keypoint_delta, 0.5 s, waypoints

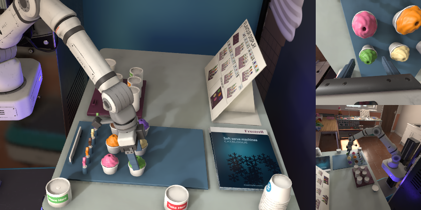R -19 780 830, 26 97 -1, 4 -1 100, 74. Camera 853, 3 57 82, 100 -6 0

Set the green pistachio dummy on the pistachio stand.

R501530500
